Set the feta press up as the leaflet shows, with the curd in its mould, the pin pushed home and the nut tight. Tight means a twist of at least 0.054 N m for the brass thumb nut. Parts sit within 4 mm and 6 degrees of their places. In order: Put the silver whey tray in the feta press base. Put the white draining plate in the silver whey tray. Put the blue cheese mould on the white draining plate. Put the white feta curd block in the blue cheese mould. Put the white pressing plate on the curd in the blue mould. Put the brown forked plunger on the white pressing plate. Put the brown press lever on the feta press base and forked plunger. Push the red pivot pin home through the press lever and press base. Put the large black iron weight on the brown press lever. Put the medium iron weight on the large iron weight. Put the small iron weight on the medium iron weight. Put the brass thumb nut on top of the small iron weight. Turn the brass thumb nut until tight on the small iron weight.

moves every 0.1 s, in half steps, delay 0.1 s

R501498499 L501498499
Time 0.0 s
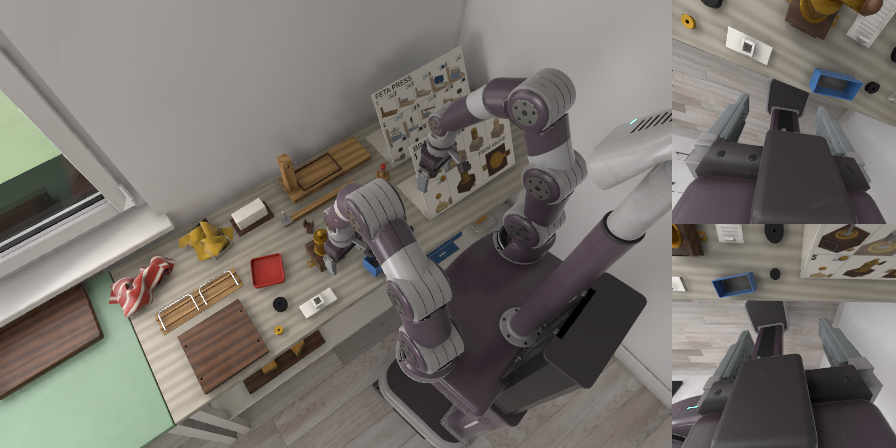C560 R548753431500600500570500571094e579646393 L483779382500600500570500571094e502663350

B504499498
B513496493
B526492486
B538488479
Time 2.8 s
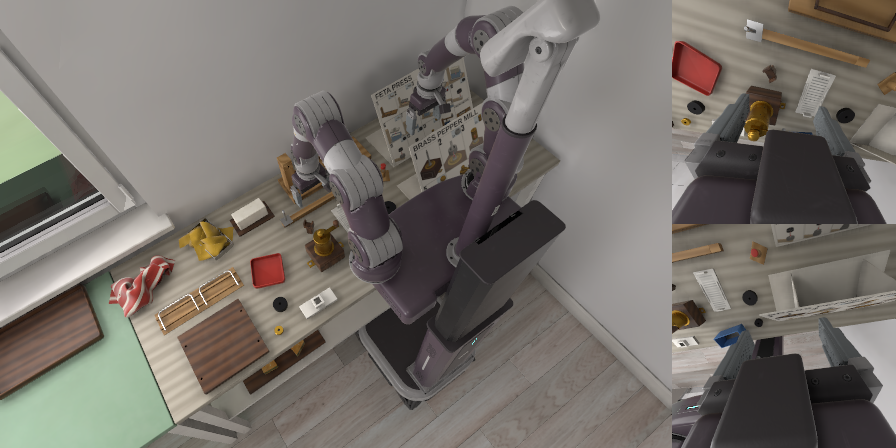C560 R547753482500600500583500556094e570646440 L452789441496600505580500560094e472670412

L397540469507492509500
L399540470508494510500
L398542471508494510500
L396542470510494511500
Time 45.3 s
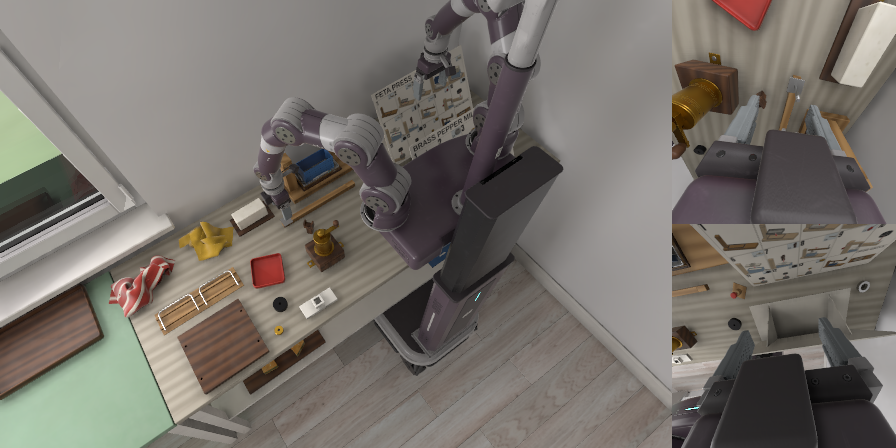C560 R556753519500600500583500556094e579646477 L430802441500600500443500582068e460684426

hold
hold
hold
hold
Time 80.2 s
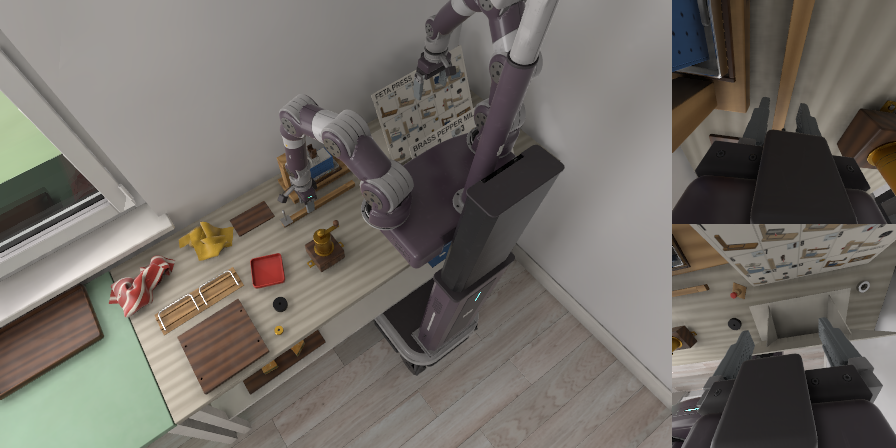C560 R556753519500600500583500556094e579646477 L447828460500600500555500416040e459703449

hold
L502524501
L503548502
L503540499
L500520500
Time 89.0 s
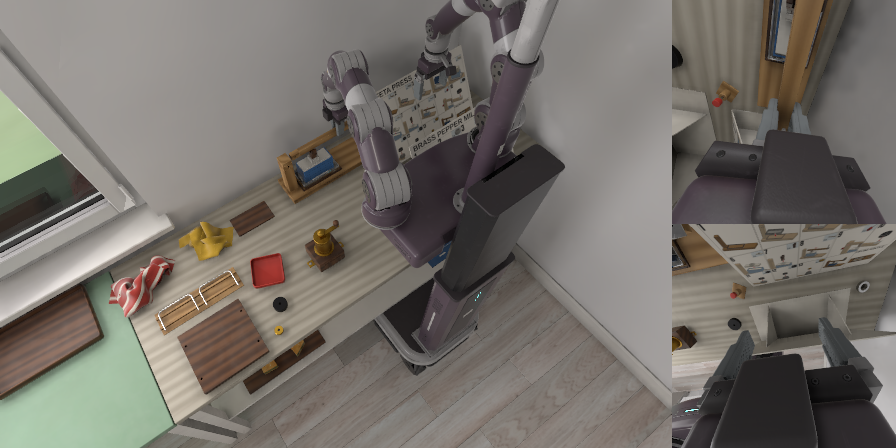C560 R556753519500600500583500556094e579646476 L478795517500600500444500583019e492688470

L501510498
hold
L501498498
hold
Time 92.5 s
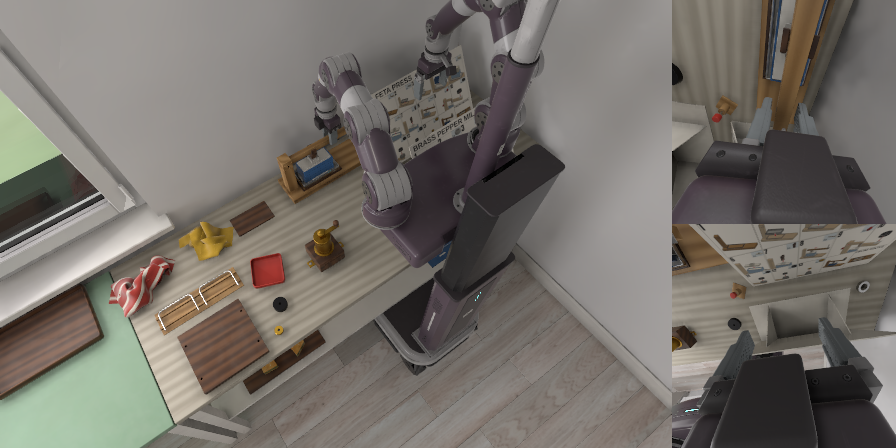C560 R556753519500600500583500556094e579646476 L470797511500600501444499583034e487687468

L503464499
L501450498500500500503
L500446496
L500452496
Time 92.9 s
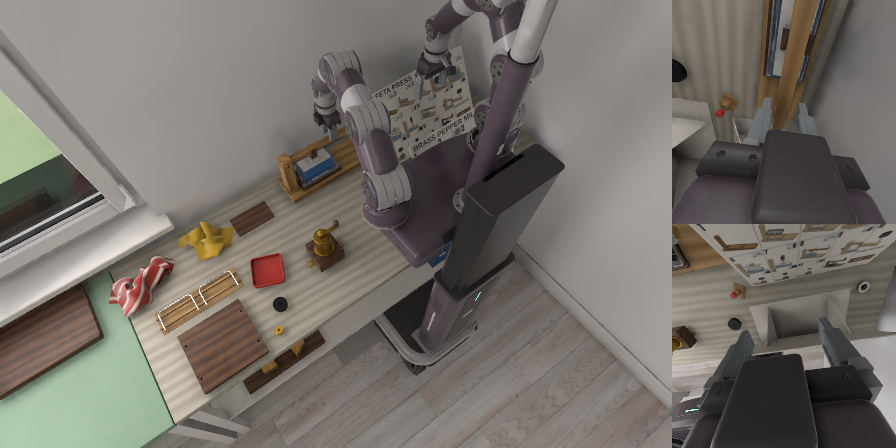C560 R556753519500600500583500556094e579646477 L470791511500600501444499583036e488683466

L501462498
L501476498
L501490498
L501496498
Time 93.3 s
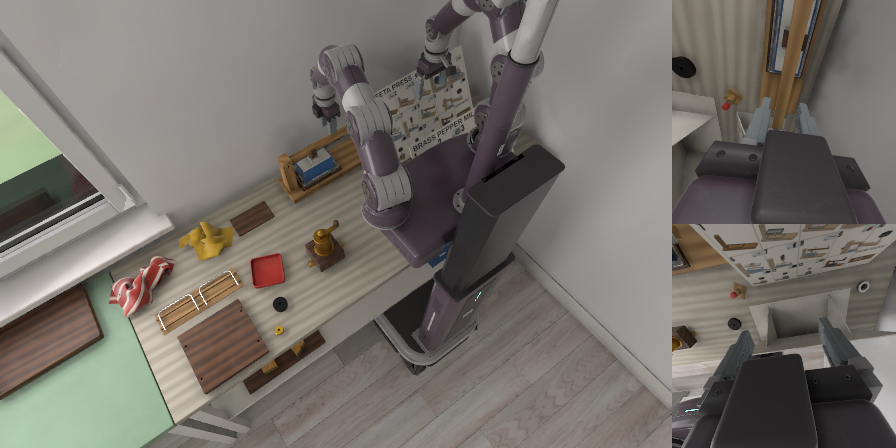C560 R556753519500600500583500556094e579646477 L470783511500600501444499583037e489678463

hold
hold
B498497502
B491489508
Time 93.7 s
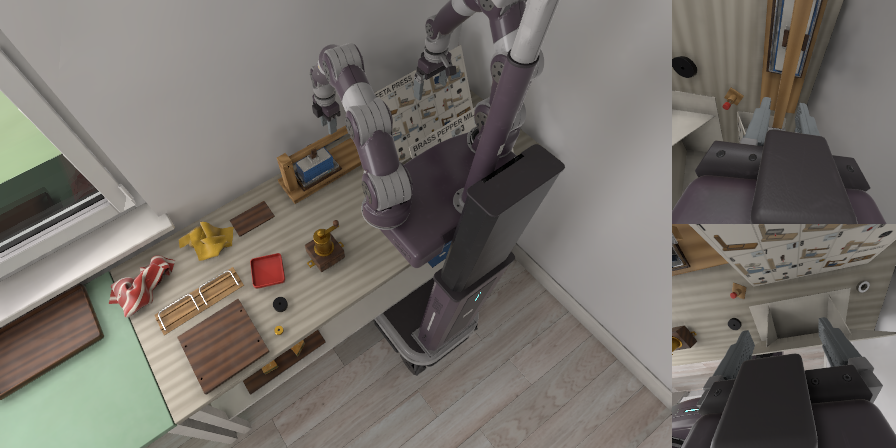C560 R556753519500600500583500556094e579646477 L470782511500600500444500583037e489678463

B483478517
B475467525
B469459531
B466454534
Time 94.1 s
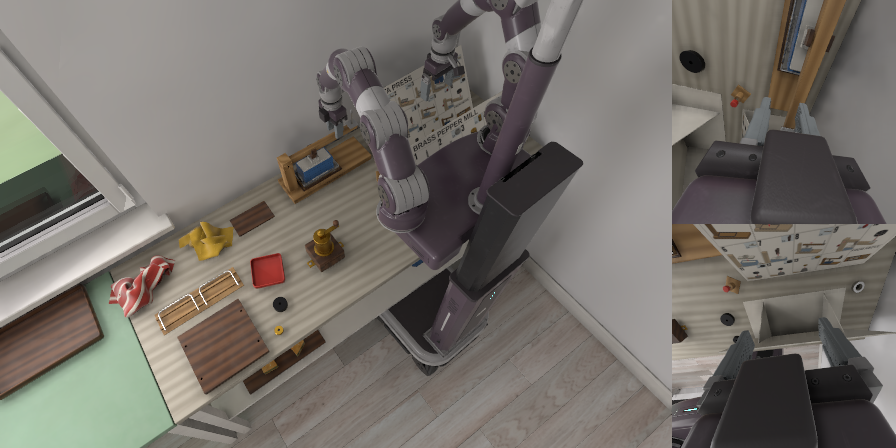C560 R563753518500600500579500561094e587645476 L478783505500600501440500580037e498677459

B465452536
B467455534
B471461529
B476469523
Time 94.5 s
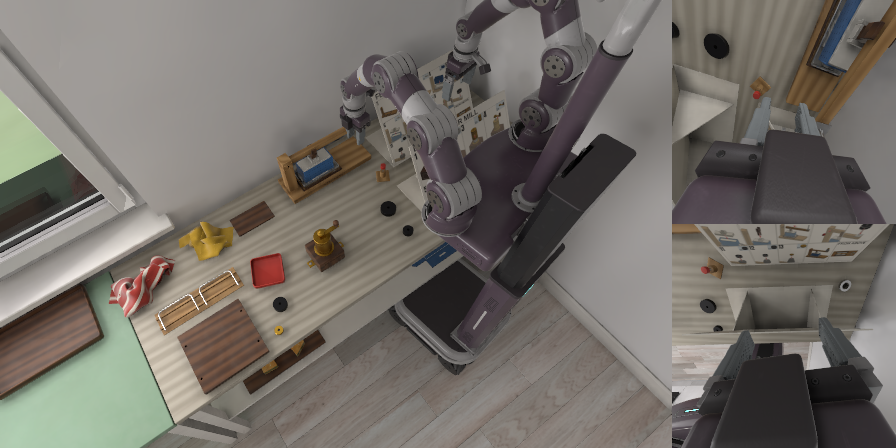C560 R578753518500600500573500569094e605646479 L495782496500600500432499573037e518678452

B484480515
B493491507
hold
hold
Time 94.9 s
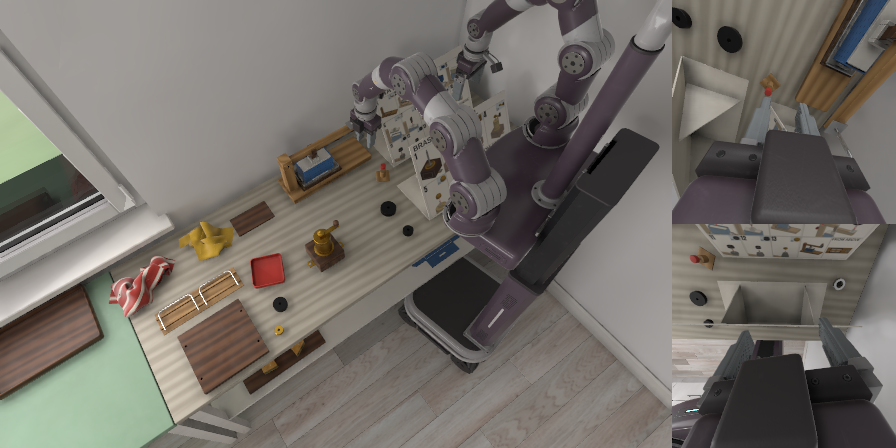C560 R584753517500600500570500572094e614646480 L501782493499600501429499570037e528678449

hold
hold
L507494498500500500500
hold
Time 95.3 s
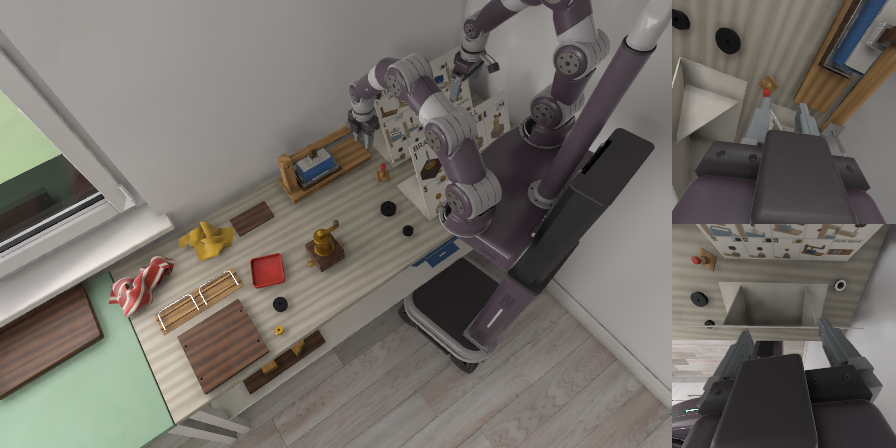C560 R583753518500600500570500572094e614646480 L501783493500600500429500570037e528678450

hold
hold
hold
L508514500497502506500
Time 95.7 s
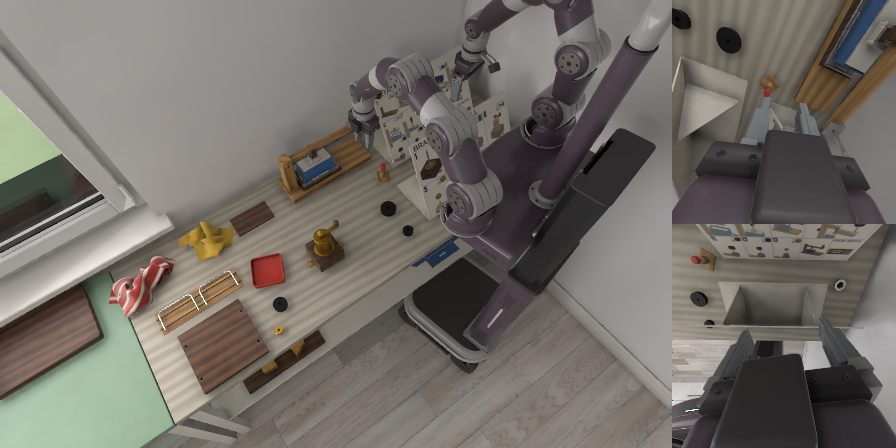C560 R583753518500600500570500572094e614646480 L501782493500600500429500570037e528678450

L520530502492506512500
L531548504488510516500
L537564504484512521500
L541578505483512525500
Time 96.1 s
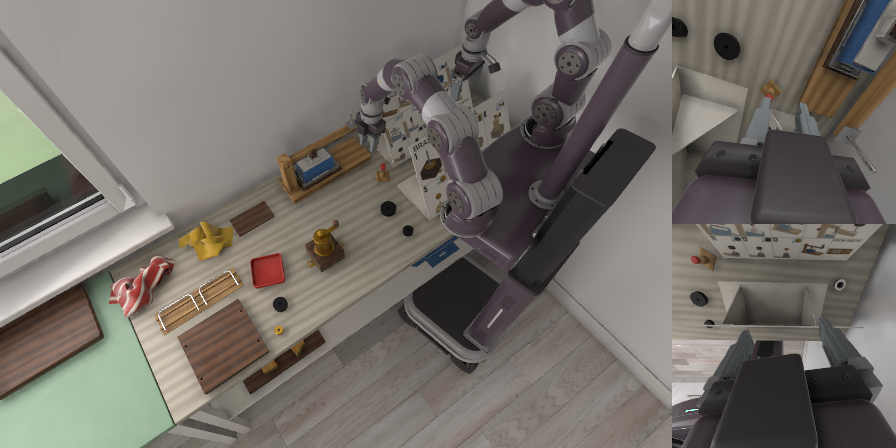C560 R583753517500600500570500571094e614646480 L505791494491599493433499574037e531682454

L543584507481514526500
L540576504481514524500
L536566503483512522500
L526552502487508518500
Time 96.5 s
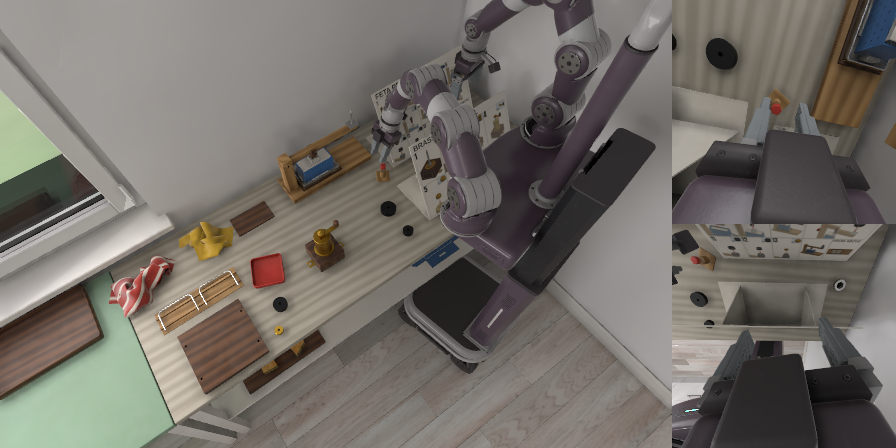C560 R583753518500600500570500572094e614646480 L515810495471593479441499581037e544701466

L513538501492506512500
L504520498496504504500
L503506497499502501500
L500498497
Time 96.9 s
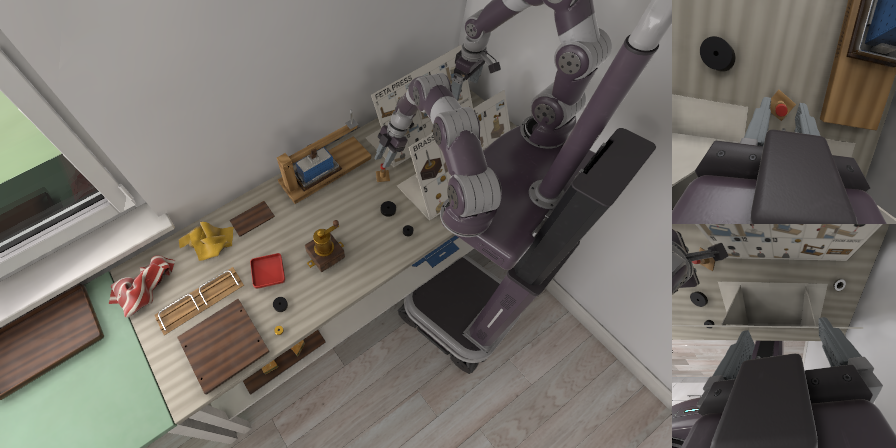C560 R583753518500600500570500572094e614646480 L516815496465591476444500583037e546708468

hold
hold
hold
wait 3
L501520499
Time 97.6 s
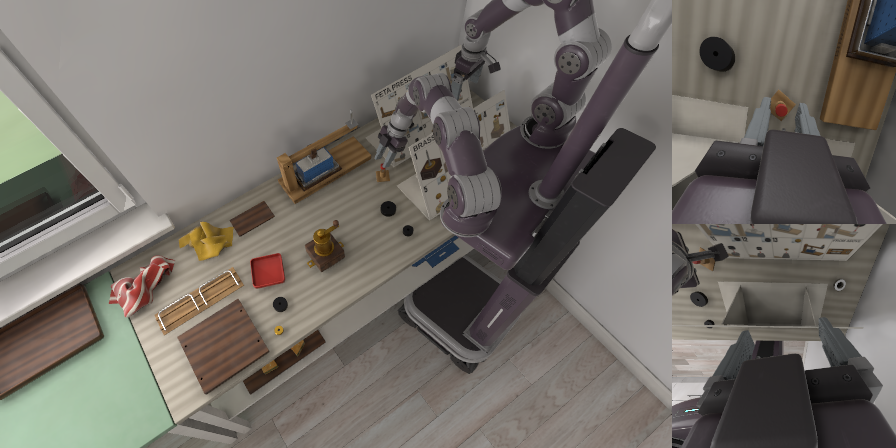C560 R583753518500600500570500572094e614646480 L516815496465591476444500583037e547708468

L504538498499500501500
L503534497
L501518499
L501506499
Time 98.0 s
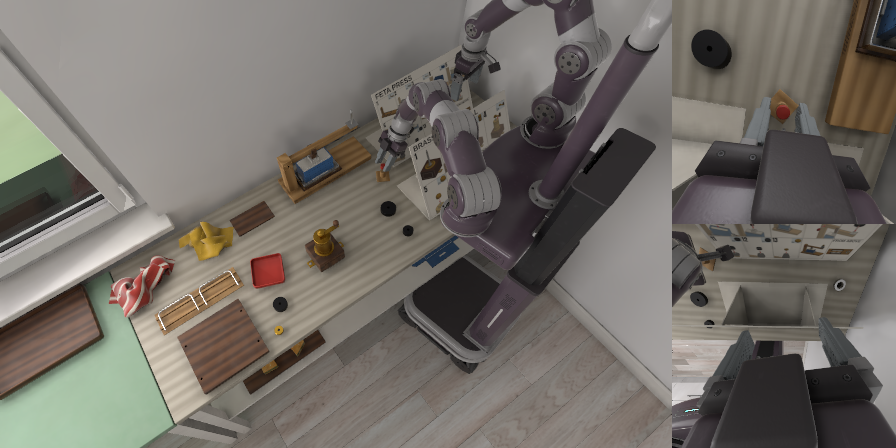C560 R583753518500600500570500572094e614646480 L517821496464590475444500583037e547714469

L500502497
L500500497
hold
L501498499500500500471
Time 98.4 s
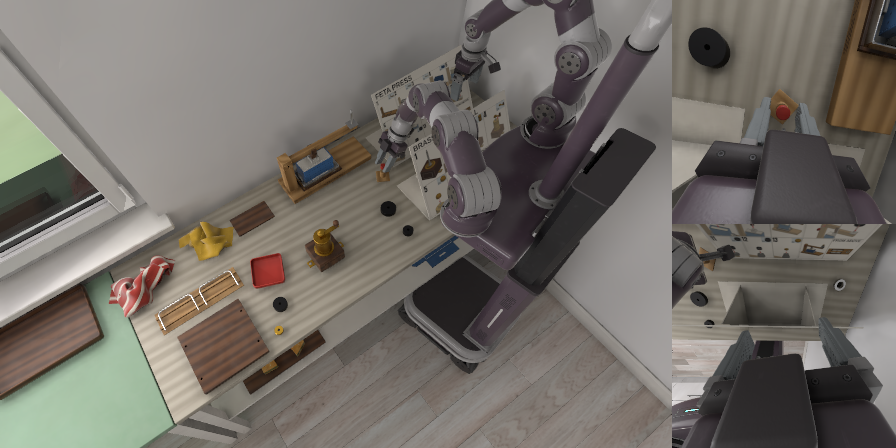C560 R583753518500600500570500572094e614646480 L517822496464590476444500583037e547715469

hold
hold
hold
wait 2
L500496497
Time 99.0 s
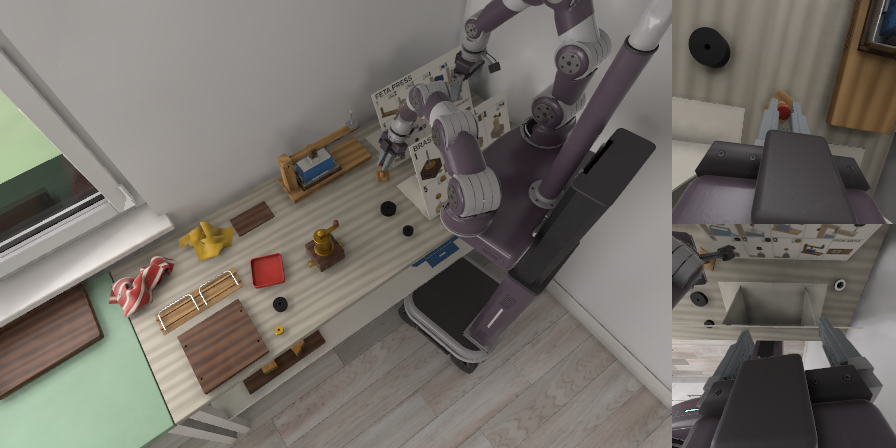C560 R583753518500600500570500572094e614646480 L517822496464590475444500583018e547715469

L500484497
L500468497
L501452499
L503448497
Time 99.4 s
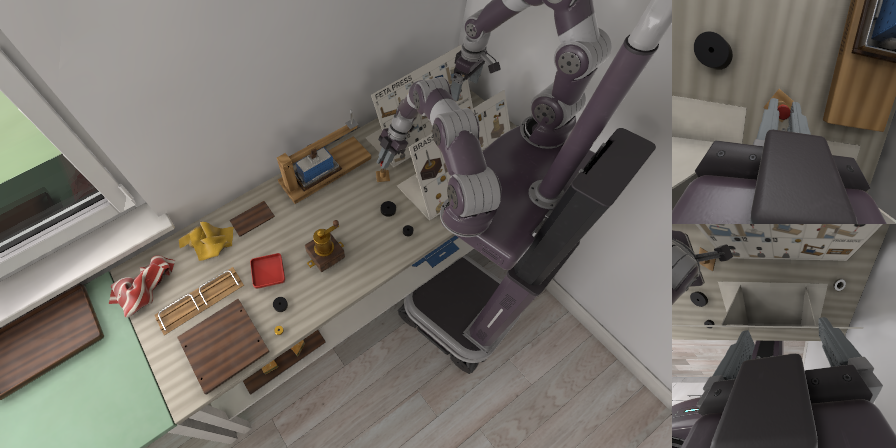C560 R583753518500600500570500572094e614646480 L517817496464590476444500583018e547712469

L501466496
L500486497
hold
hold
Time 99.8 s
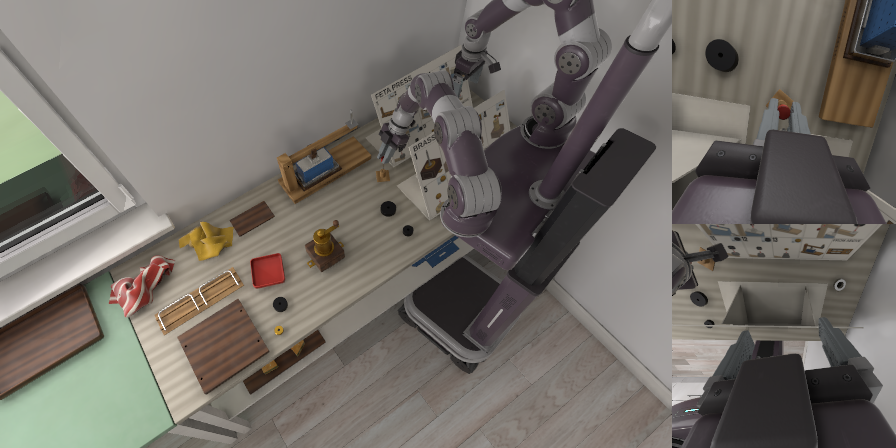C560 R583753518500600500570500572094e614646480 L517812496464590475444500583018e547705468

L500492497504498493500
L500486497509498484500
L501484499515496478500
L501482499519496474500
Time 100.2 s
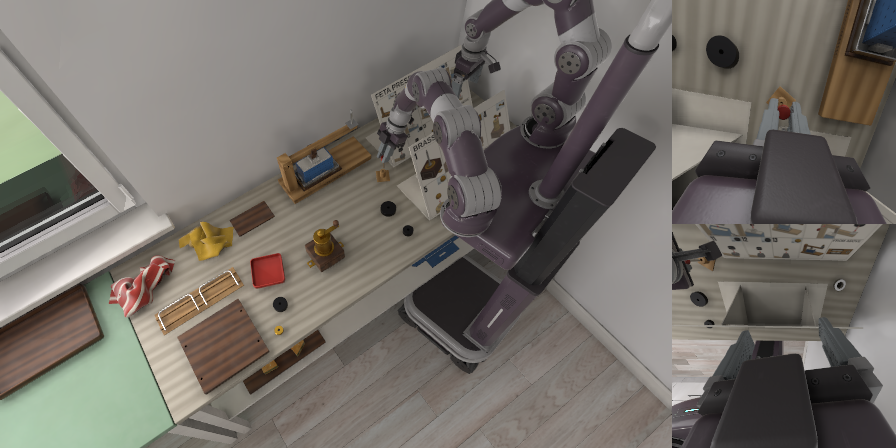C560 R583753518500600500570500572094e614646480 L517810496472594479443501582018e545703467

L500482500521498471500
L499482499523498472500
L489476498527496476500
L477470495530496482500
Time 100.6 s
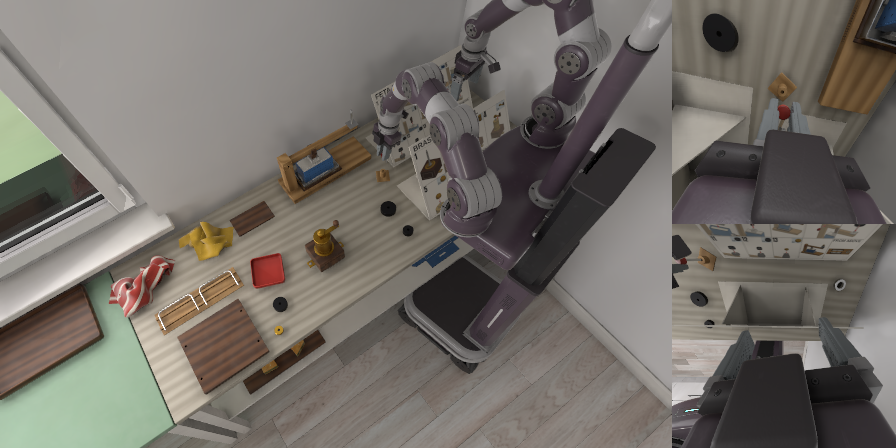C560 R583753518500600500570500572094e614646480 L516806496493600498441498581018e536692460

L460466490532494497500
L447464487533492511500
L441468484532490518500
L440478483531490520500
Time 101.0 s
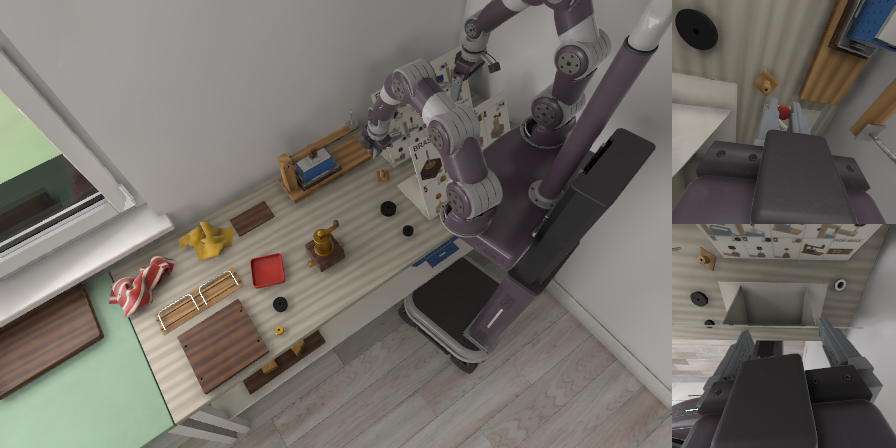C560 R583753517500600500570500572094e614646480 L507799495490598519438479575018e531685453

Re499498501 L437484483531490523500e484496461
L434484480529492524500
L434484478529492524500
L438486479528490526500
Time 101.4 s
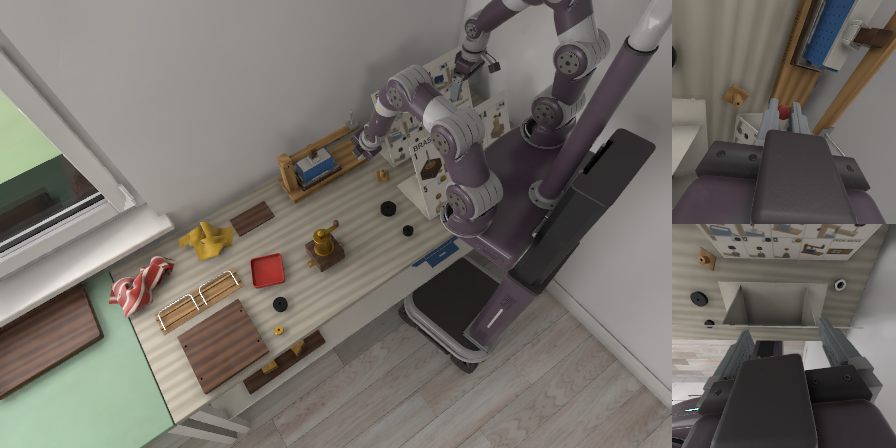C560 R583753518500600500570500572094e614645481 L494796491473588539439453564018e528682445

L438488479525490526500
L437488477525490526500
L437488475525488529500
L438486473524488530500
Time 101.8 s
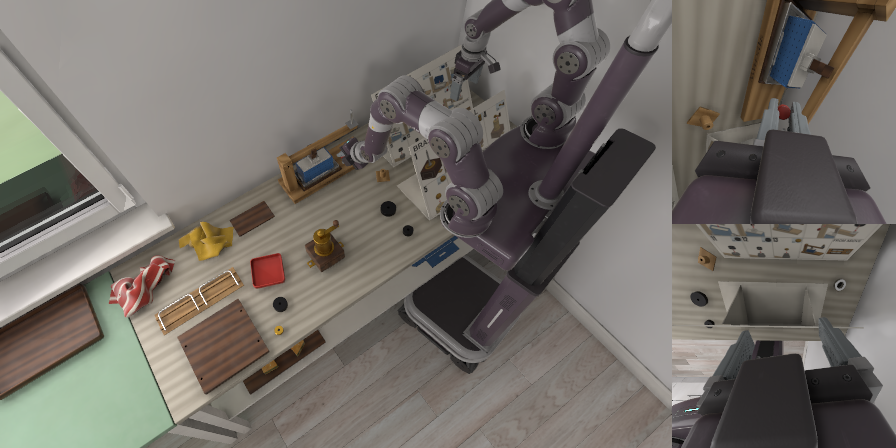C560 R583753517500600500570500572094e614645481 L478793486451569553447428545018e521687439

L441488473524488530500
L442490471523488532500
L447494466518486533500
L452498461514486532500
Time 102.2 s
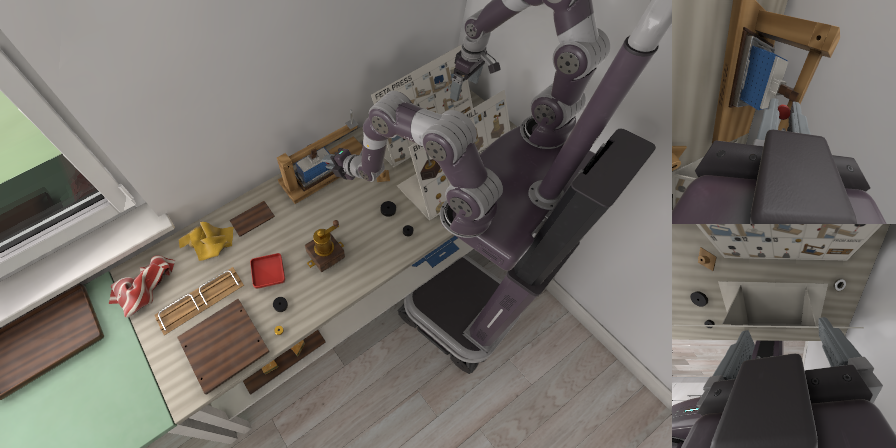C560 R583753517500600500570500572094e614645481 L466791480435550557460414531018e517693436

L451504458513484533500
L450508457513484533500
L448514456516486533500
L447516457518488530500
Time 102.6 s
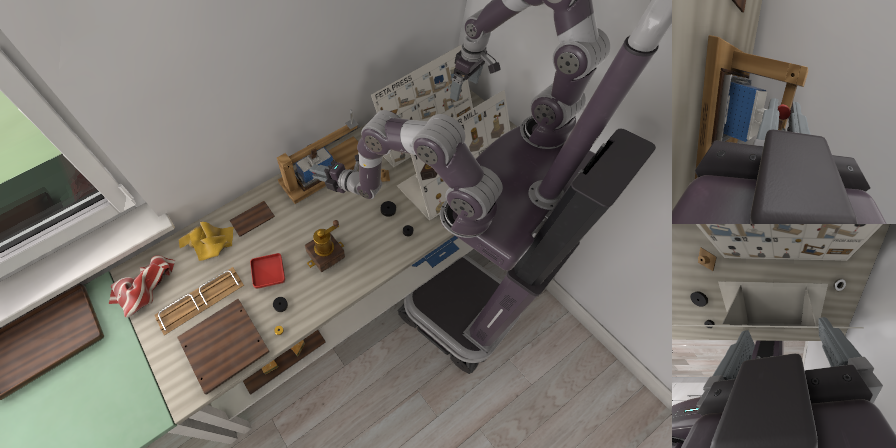C560 R583753517500600500570500572094e614645481 L453792470418524552483403517018e511711433

L450516465520494526500
L457512479519498520500
L467508494518500513500
L478504507513502509500
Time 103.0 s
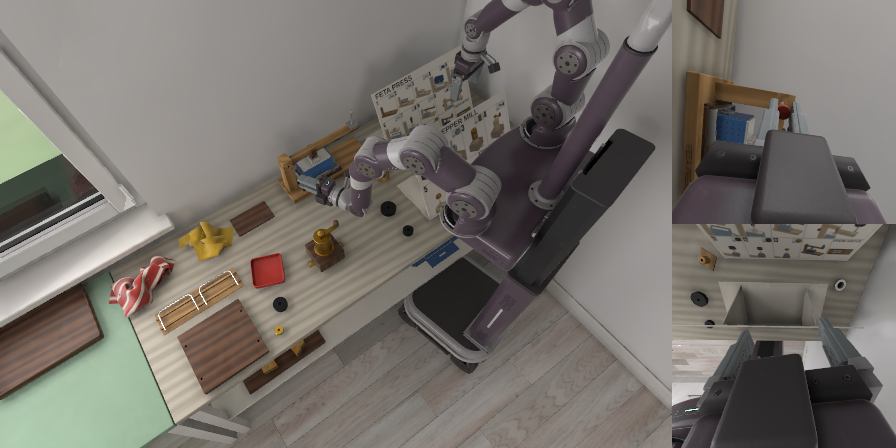C560 R583753517500600500570500572094e614645480 L443795465414503551498400503018e506726428

L490502508507502504500
hold
L503498503
hold
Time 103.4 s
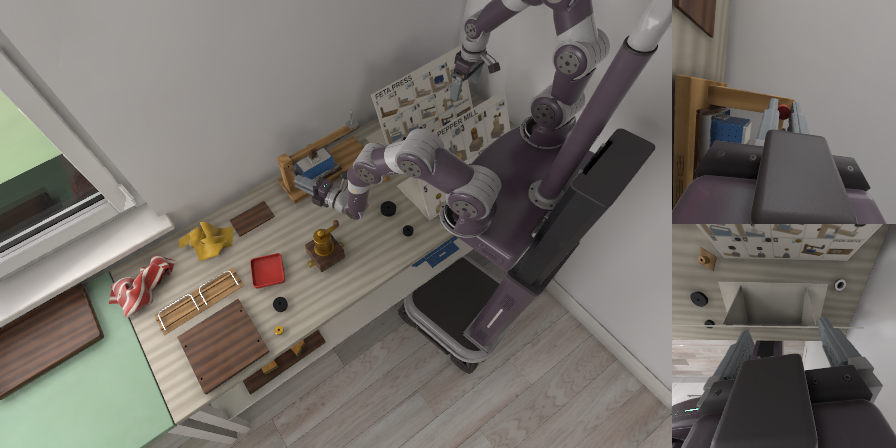C560 R583753517500600500570500572094e614645480 L442796466414500551500400500018e506729427

hold
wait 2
L501498501
hold
hold
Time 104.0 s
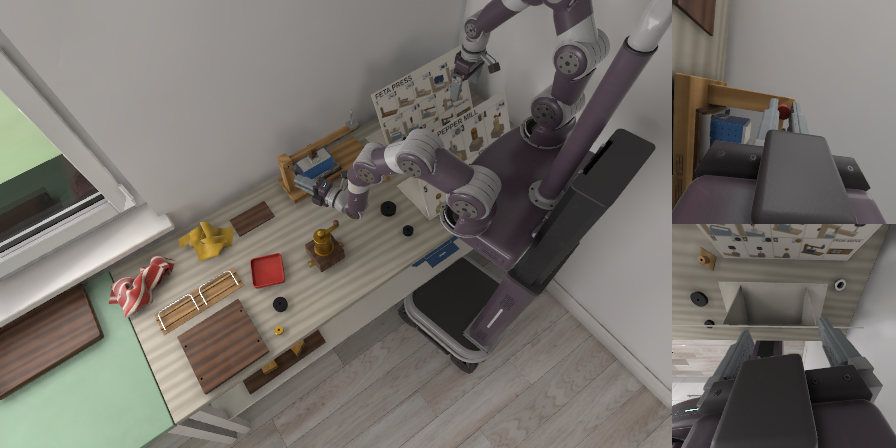C560 R583753517500600500570500572094e614645480 L442796466414500551499400500018e506729428

hold
L501498499501500501500
hold
hold
L503496503
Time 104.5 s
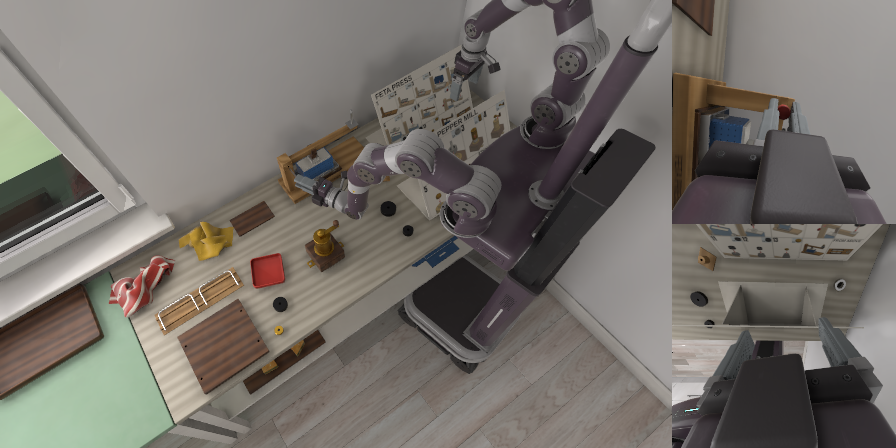C560 R583753517500600500570500572094e614645480 L441796466414500551500400499018e506729428

L502496507
L500496508
L499498507
L497498506
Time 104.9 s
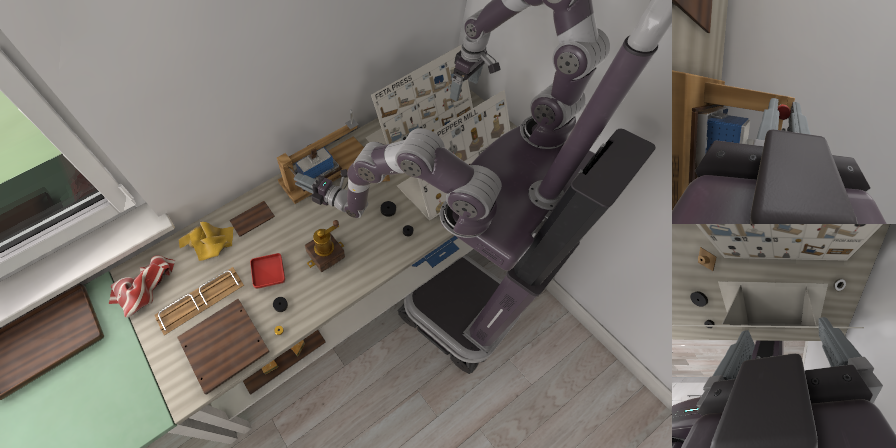C560 R583753517500600500570500572094e614645480 L441795468414500551500400499018e506729428

L499498504
L499498504
hold
L500498500
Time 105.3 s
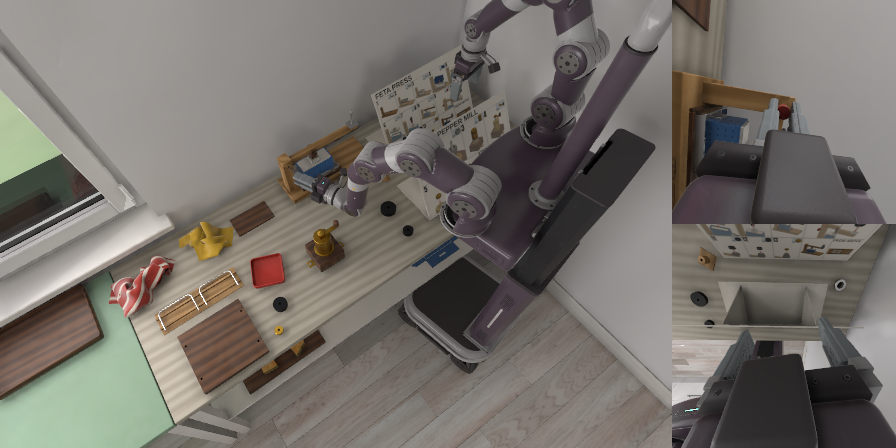C560 R583753517500600500570500572094e614645480 L440795469414500551500400499018e506729429

L500498500
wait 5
L503496497
hold
hold
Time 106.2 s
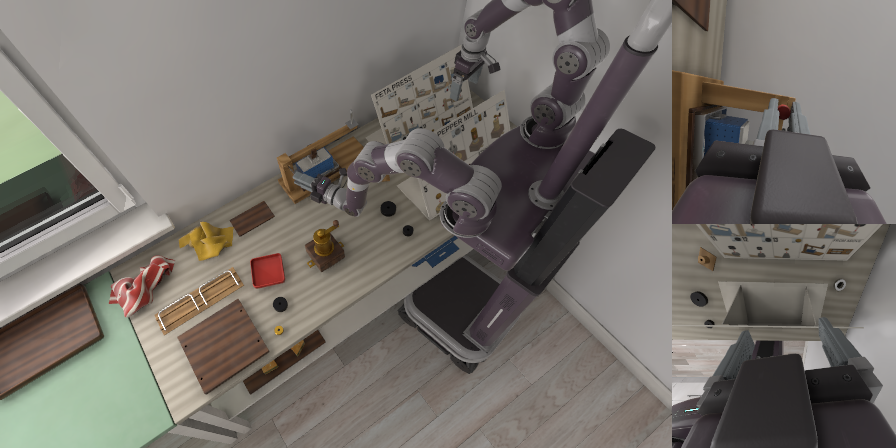C560 R583753517500600500570500572094e614645480 L440795469414500551500400499018e506729429

hold
L499498501500502500500
L496496504500504500500
L495496509
L494498513
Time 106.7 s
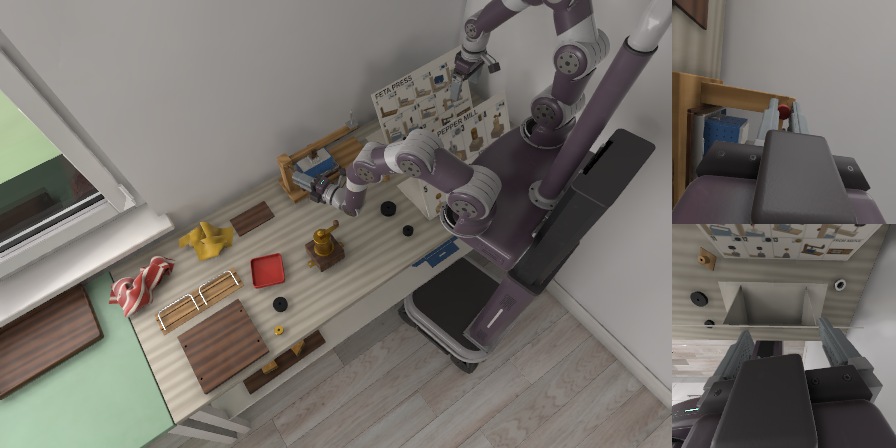C560 R583753517500600500570500572094e614645480 L440795470415500553500400499018e506729429

L492498515
L491498516
L490498520
L490498520
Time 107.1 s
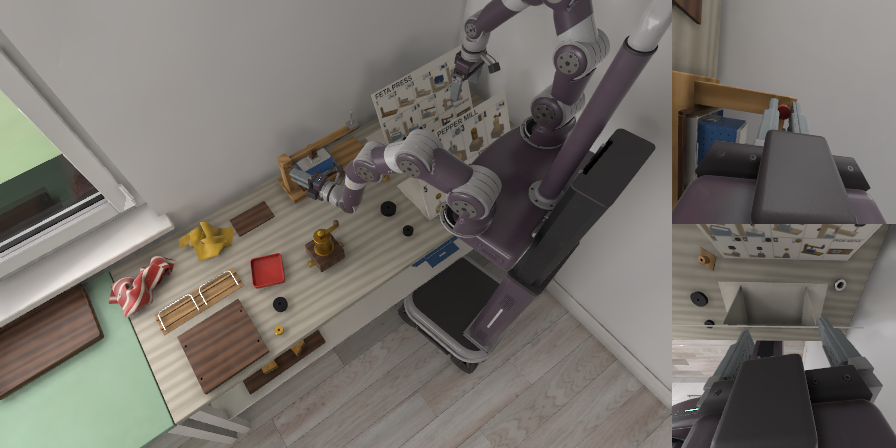C560 R583753517500600500570500572094e614645480 L437795474415499553500400499018e506731431

L491498516
L491498513
L493498510
L496496507
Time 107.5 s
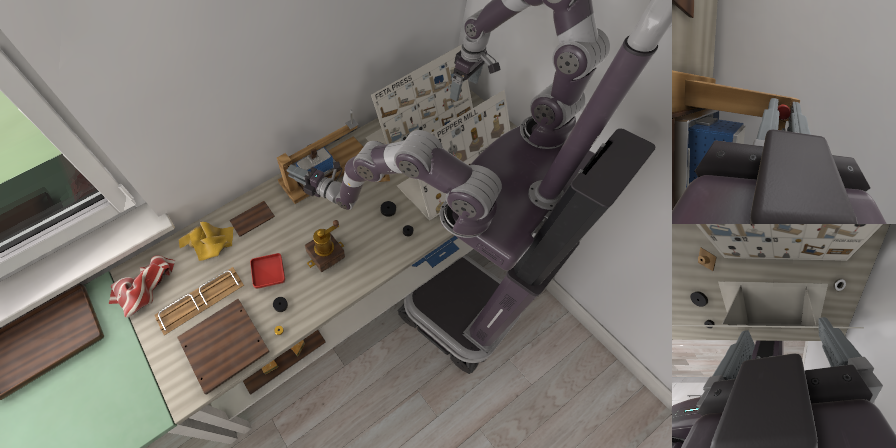C560 R583753517500600500570500572094e614645480 L434795477415500553500400499018e506732432

L499498504
L499498504
hold
hold
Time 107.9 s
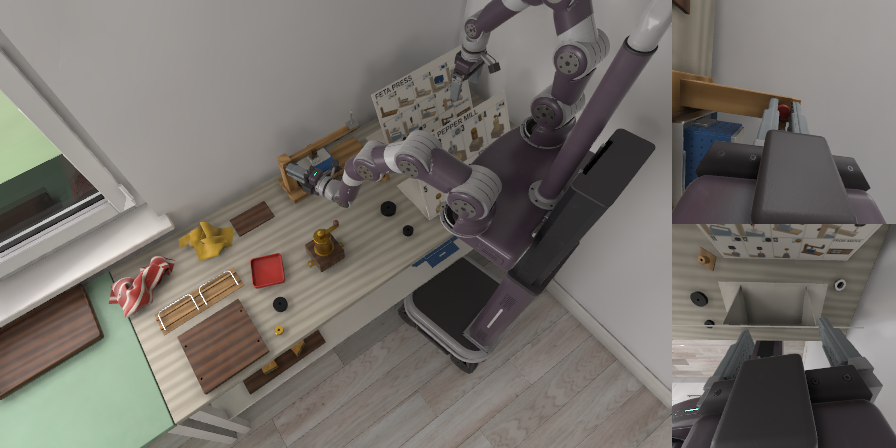C560 R583753517500600500570500572094e614645480 L434795479415500553500400499018e506732432

hold
hold
hold
L501498499500500500516
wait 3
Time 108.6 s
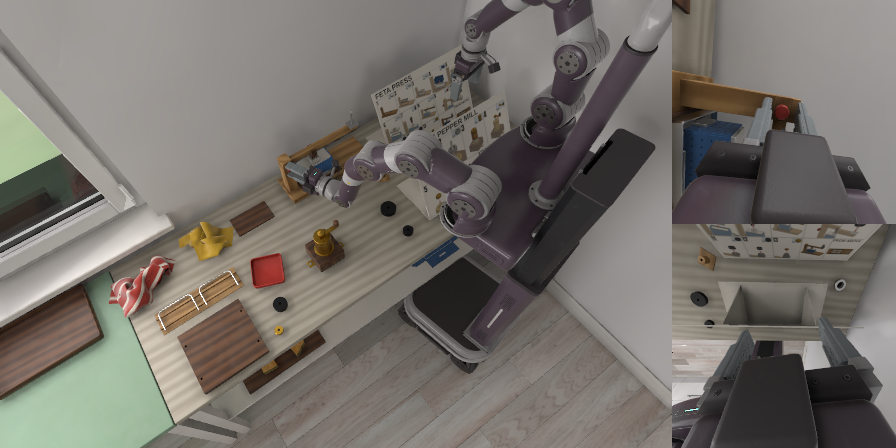C560 R583753517500600500570500572094e614645480 L434795478415500553500400499034e506732432

R493502496 L510496492
R476508491503500500500 L522498479
R454516488507506501500 L527498470494500497500
R437522486509514502500 L526496469483502495500
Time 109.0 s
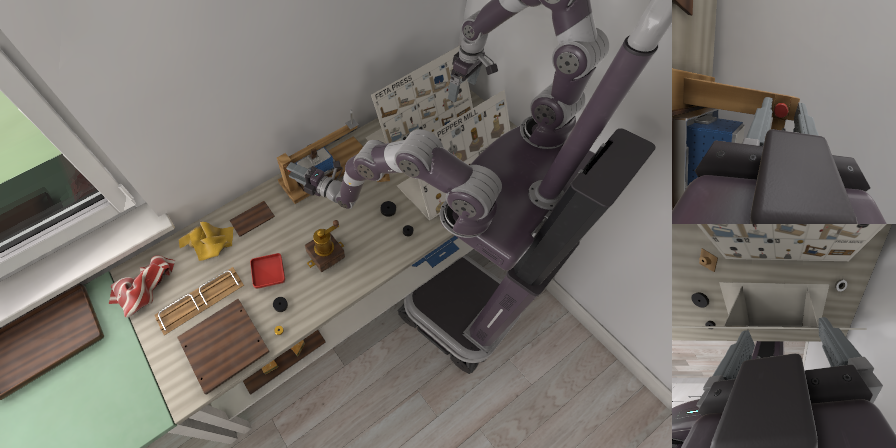C560 R580754517500600501570499571094e612646481 L436795477415500553500400500034e506731432

R423528484510524504500 L526492472474502493500
R411536481512532505500 L527486473467502492500
R404542480513534506500 L526480472463504490500
R403544479513534506500 L524476471463504490500
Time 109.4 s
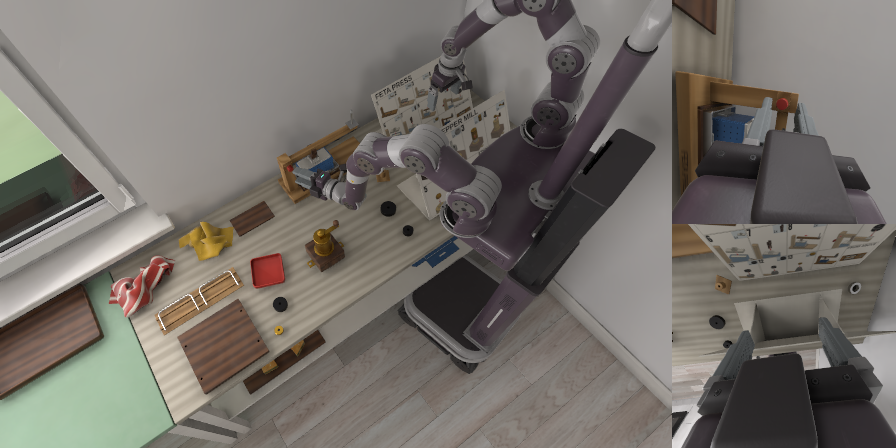C560 R561762513500600510583494556094e596653482 L442793469416517552494402521034e506715429

R401546478513536509495 L524474471463504490500
R403548479513536509500 L524474471461506492500
R406550484513534509497 L520474469463508490500
R407550486513534512500 L517474469463508490500
